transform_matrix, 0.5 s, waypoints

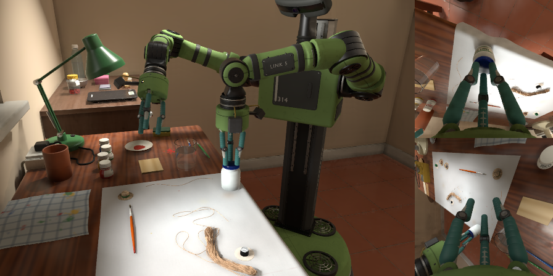R 595 -259 909, 58 27 -76, 3 -95 -32, 41. L 519 -48 834, 0 0 -100, -6 100 0, 22. Camera 1219 288 1202, -80 -47 -37, -50 86 0
right matrix: 0.812 0.025 0.584 0.595 -0.167 -0.947 0.274 -0.259 0.560 -0.320 -0.764 0.909; gripper: 0.041
left matrix: -0.998 -0.057 0.001 0.519 -0.057 0.998 -0.004 -0.048 0.000 -0.004 -1.000 0.834; gripper: 0.022

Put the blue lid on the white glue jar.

right matrix: 0.811 0.026 0.584 0.595 -0.167 -0.947 0.274 -0.259 0.560 -0.320 -0.764 0.909
left matrix: -0.998 -0.057 0.000 0.519 -0.057 0.998 0.002 -0.048 0.000 0.002 -1.000 0.820
